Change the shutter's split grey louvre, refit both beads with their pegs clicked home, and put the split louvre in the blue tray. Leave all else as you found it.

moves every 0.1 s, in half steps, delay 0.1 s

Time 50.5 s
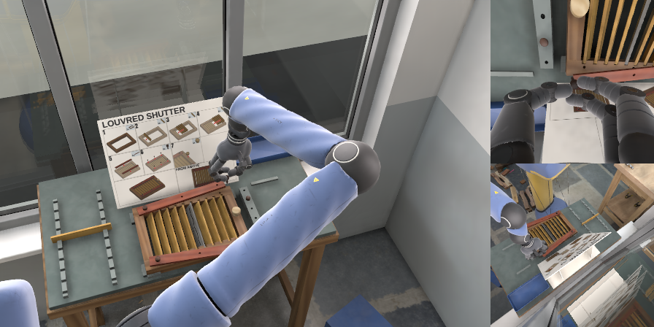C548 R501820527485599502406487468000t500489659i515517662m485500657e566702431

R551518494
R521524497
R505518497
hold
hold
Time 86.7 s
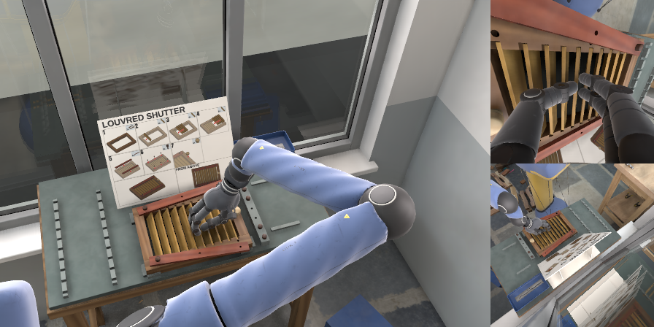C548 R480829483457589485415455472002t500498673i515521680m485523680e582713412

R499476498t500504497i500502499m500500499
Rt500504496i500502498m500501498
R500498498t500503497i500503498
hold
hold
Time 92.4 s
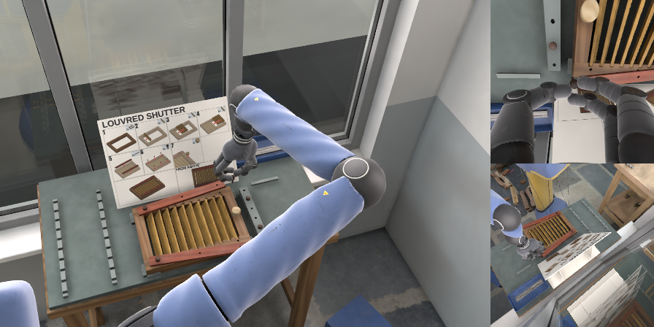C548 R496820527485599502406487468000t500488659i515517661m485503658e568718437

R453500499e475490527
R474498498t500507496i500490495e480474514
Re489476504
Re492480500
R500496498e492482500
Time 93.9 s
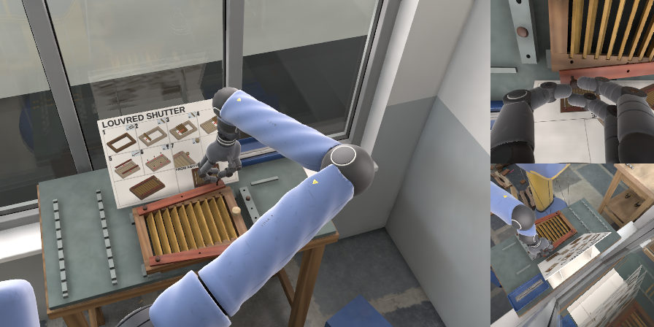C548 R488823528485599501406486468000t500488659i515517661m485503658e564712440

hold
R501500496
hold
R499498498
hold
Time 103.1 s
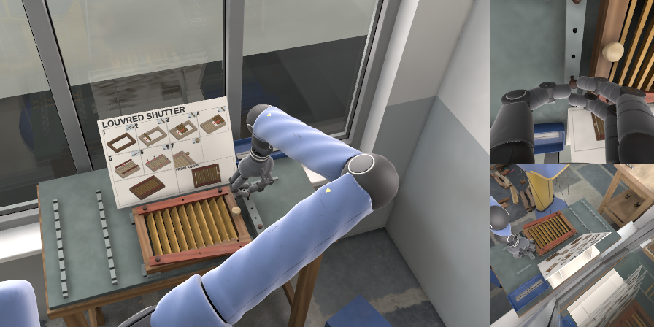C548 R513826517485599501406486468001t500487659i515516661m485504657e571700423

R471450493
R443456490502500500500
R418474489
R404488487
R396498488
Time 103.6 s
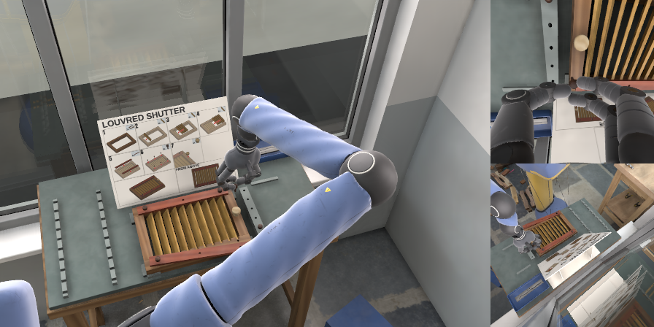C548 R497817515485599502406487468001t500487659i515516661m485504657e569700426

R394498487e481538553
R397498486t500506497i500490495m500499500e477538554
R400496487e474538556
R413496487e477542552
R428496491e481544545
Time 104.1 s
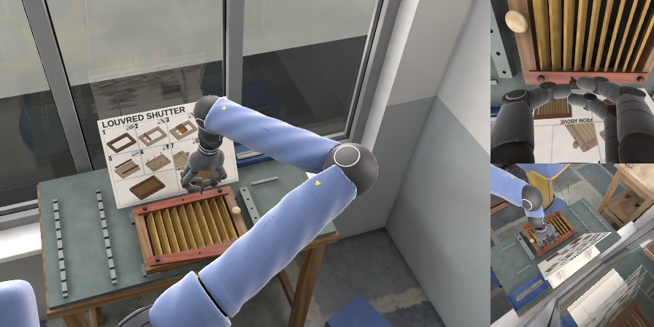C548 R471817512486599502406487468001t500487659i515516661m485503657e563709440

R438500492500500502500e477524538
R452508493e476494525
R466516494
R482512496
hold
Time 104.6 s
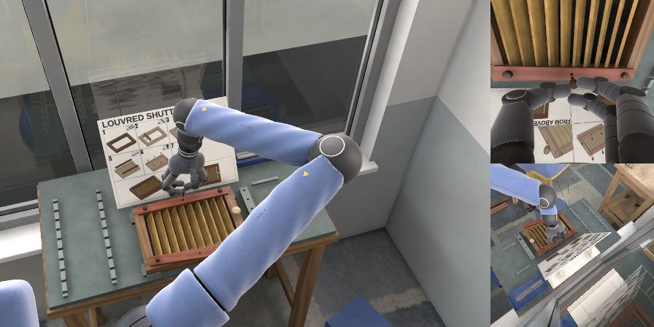C548 R460820511486599501406487468000t500487659i515516661m485503657e558709446

R500496498
hold
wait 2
R499498498
hold
hold
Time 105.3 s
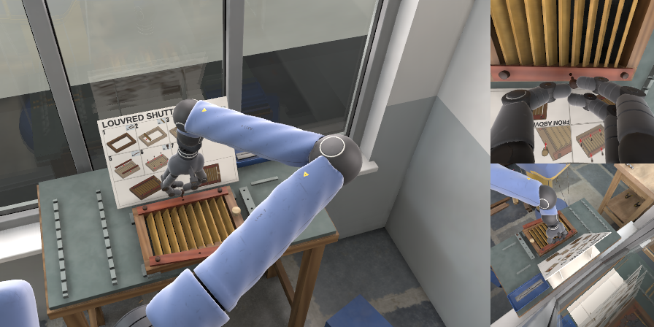C548 R460821511485599501406486468000t500487659i515516661m485503657e558710446

hold
R501502496
R503508495
R503510495
R501510496
R499508498
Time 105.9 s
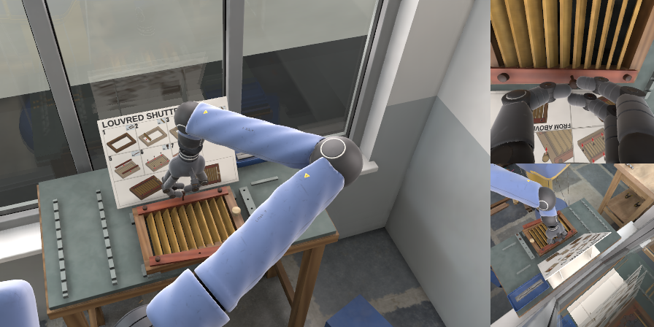C548 R461823511485599501406486468000t500487659i515516661m485503657e559712446

R499508498
R501508496
R501508496
R500504498
R499502498i500489494
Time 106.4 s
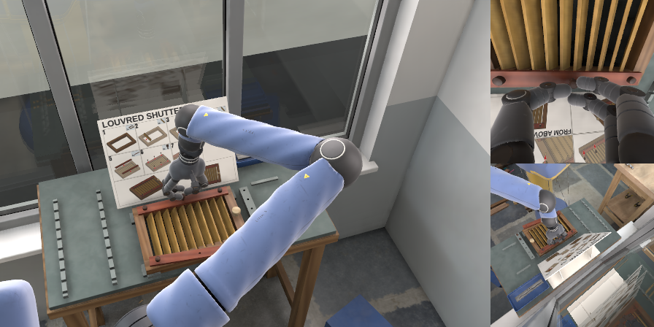C548 R461826511485599501406486468000t500487659i515516661m485503657e559713447

hold
R499500498
hold
hold
Rt500508496i500488494m500499499
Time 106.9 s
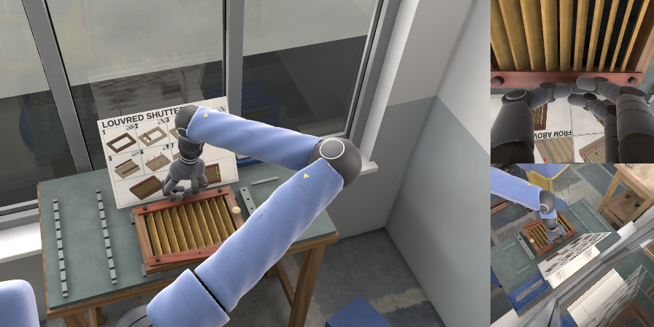C548 R461826511485599501406486468000t500487659i515516661m485503657e558713447

R498498500t500511494i500485492m500496498
R498500500
R498504500t500512493i500484491m500496498
R499506498i500483491
R499508498
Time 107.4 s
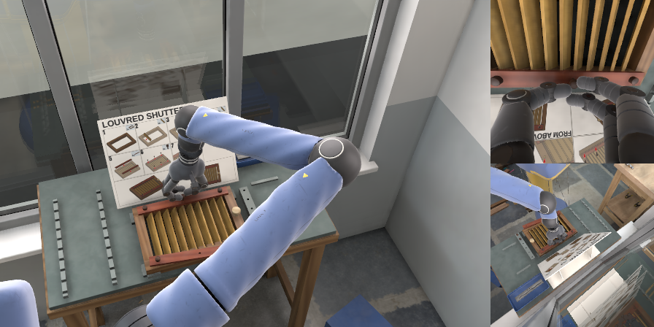C548 R461827511485599501406486468000t500487659i515516661m485501656e558713448

R500510498
R500514498
R499512498
R499510498
hold
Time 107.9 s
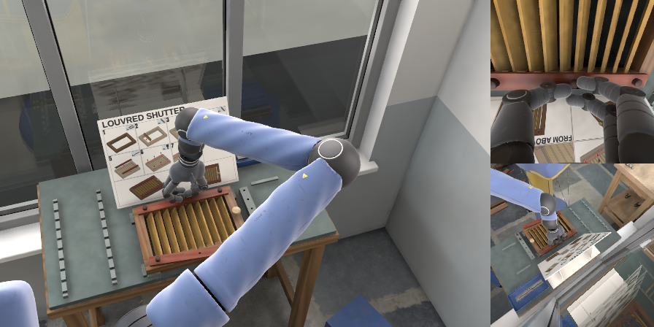C548 R461829511485599501406486468000t500487659i515516661m485501656e558715448

hold
hold
R499504498
hold
hold
R499502498t500506497i500491495m500499499
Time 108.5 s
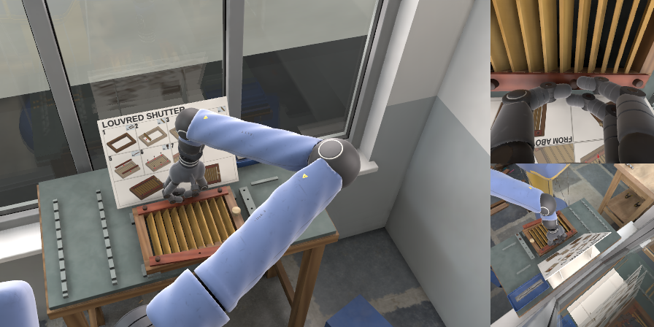C548 R461829511485599501406486468000t500487659i515517661m485501656e558715448

R499500498t500501500i500499500m500499500
Rt500498500i500501500m500502500
R500496498t500497500i500503500m500503500
R503476497t500495500i500505500m500504500
R510456494t500492500i500508500m500513502e508484485
R526462486t500489501i500509500m500519503e511464472
R546480480498500500500t500492500i500505499m500517503e512446460
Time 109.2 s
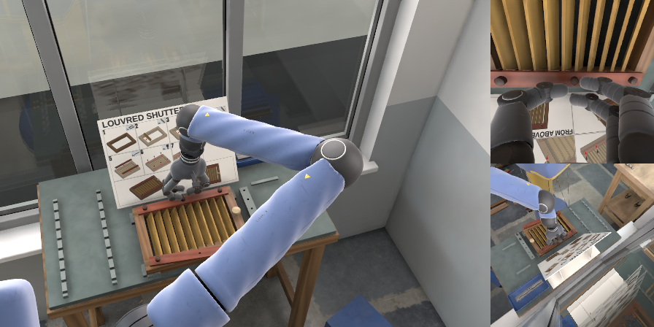C548 R463824510485599501406486468018t500478659i515524661m485513658e560710444

R557492477i500500499m500511502e507432454
R568494473e503418445
R584496467498500500500e511430437
R598496462
R602496461498500500500
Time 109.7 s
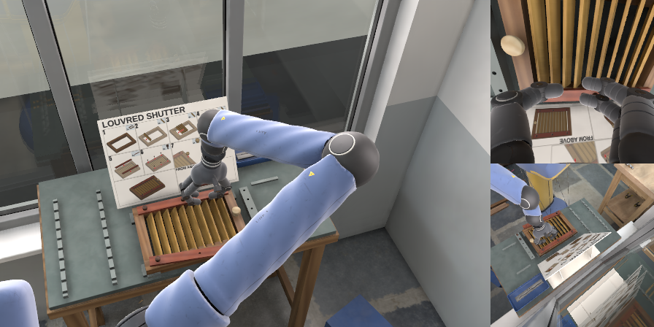C548 R483823503485599500406486468028t500474659i515525660m485524660e564692428

R604498459497500497500
R602498459
R602496461497500497500
R604496461
R595502463496500499500e502470455
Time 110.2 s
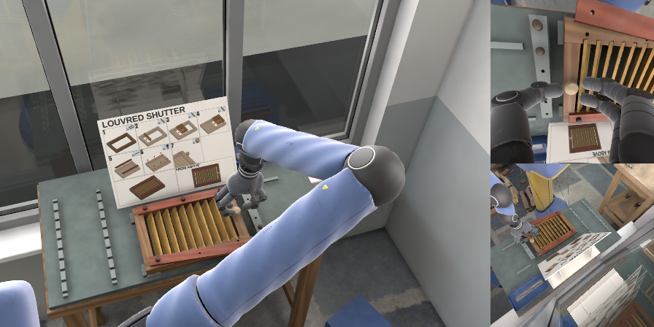C548 R511823493486599497406486469028t500474659i515525660m485524660e569682409

R580512468e501482471
R553522478e502500492
R523530489e506516510
R505526497e504520519
Re502514517
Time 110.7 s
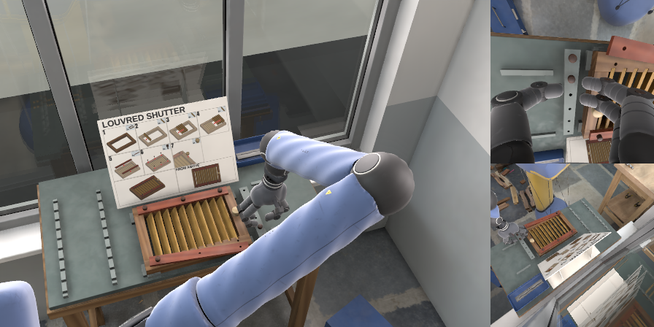C548 R523829488486599496406485469028t500474659i515525660m485524660e570681405

R499500498500500498500
hold
hold
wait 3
R499508498t500506500i500495500m500495501
R498518500500498500500
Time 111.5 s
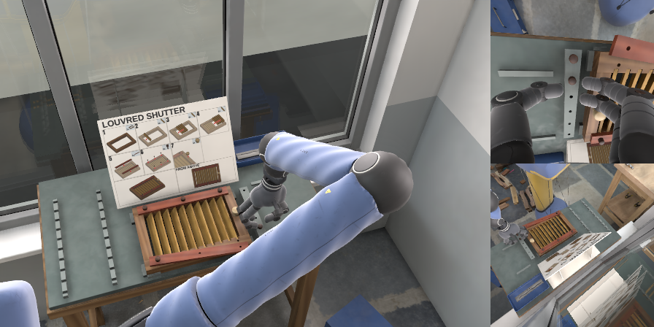C548 R523830488487599496406486469027t500474659i515524660m485524660e569681406

R500516500t500505500i500495500m500495500
R500508498t500503500i500495500m500494500
Rt500503500i500495500m500494500
R499498496i500495500m500495500
Rt500504500i500495500m500494500
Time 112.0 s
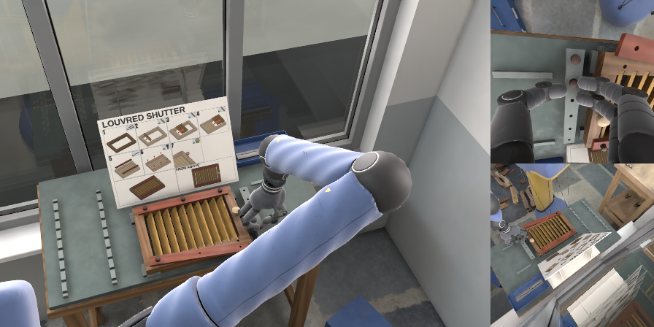C548 R523833489487599495406486468012t500481659i515516660m485515661e570683408

R500498498t500504500i500499500m500494500
Rt500504499i500500499m500494499
Rt500504499
Rt500504499
Rt500501500m500499500
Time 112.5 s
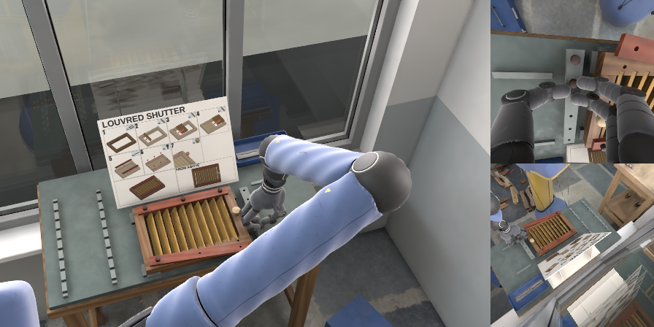C548 R523834489487599495406486468003t500487659i515517661m485508660e570683408

Rt500501499i500497498m500498499
Rt500503497i500494497m500497498
Rt500505496i500493497m500495497
hold
Rt500506497i500492497
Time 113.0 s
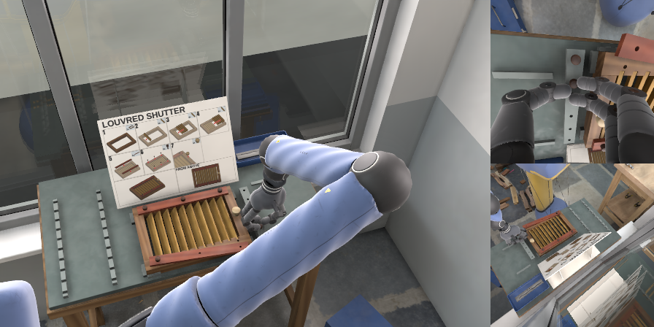C548 R523834489487599495406486468001t500487658i515517660m485504658e570683408

R499494498
R499490498m500499500
R500484498i500491496
R500478498
R499470498
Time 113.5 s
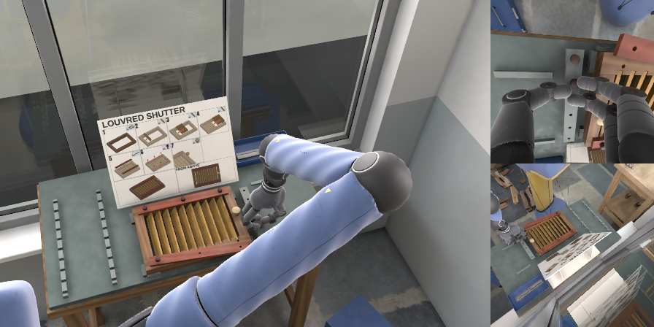C548 R523832489487599496406486468000t500487658i515517661m485502658e569682407

R499462498
R499452496
R493450488
R472462461
R452478435
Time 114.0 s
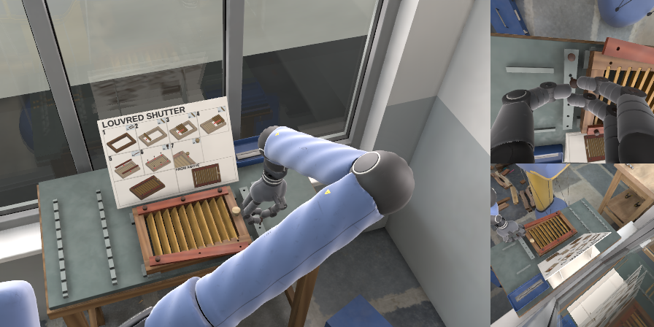C548 R522822487487599496406486468000t500487658i515517661m485502658e568676400

R441490420
R442496423
R455500438
R469504458
R485504478
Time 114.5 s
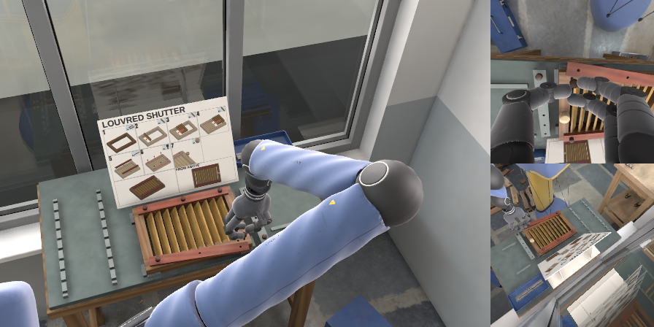C548 R509820469487599496406487468000t500487658i515517661m485502658e570674393

hold
hold
hold
hold
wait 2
R499500496500502500500
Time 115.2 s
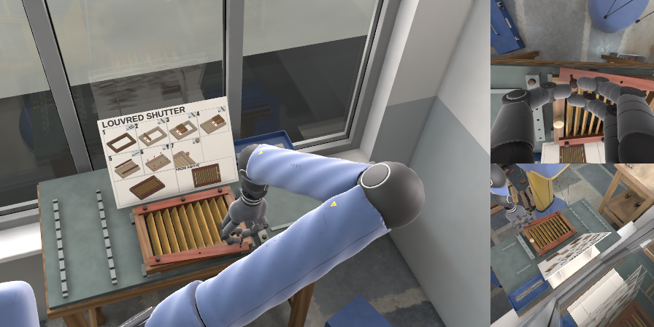C548 R508821468487599495406486468000t500487658i515517661m485502658e570674393

R497502493
R497504495
R499506498500500498500
R500508498
R499508498
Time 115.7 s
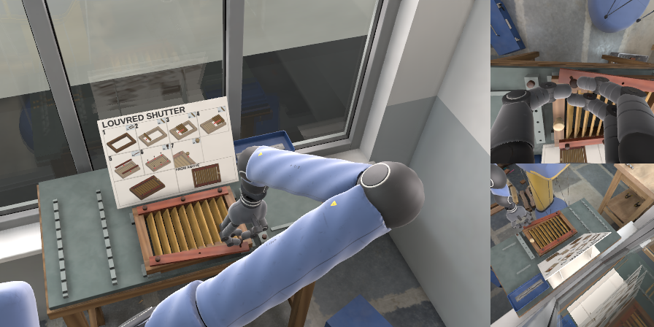C548 R508823467487599496406487469000t500487658i515517661m485502658e570675394

R499504498
R499502498
hold
hold
hold
R500496502
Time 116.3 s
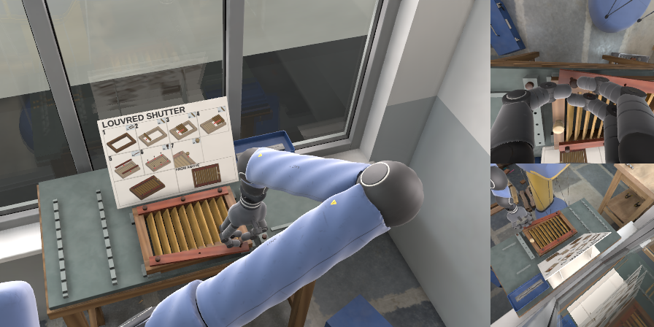C548 R507824467487599496406487469000t500487658i515517661m485502658e570676395

R498496508
R495498513
R493498519
R493498523
R493498521
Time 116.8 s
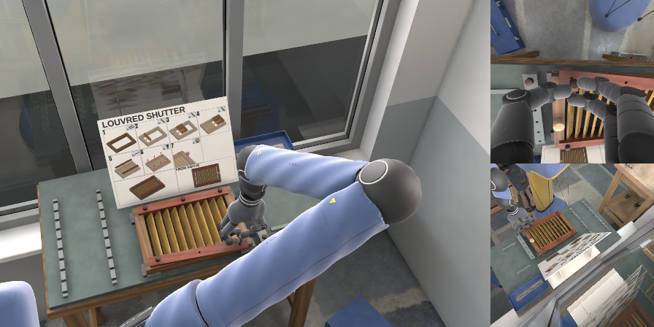C548 R507824471487599496406487469000t500487658i515517661m485502658e570677398

R492498515
R496498509t500506497i500490495m500498500
hold
hold
R499496498
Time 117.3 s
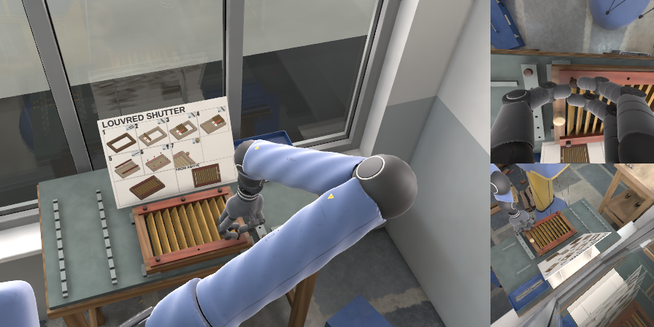C548 R506824474487599495406487469000t500487659i515517661m485502658e570678401

hold
hold
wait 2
R499500498
R499502498
R500504498
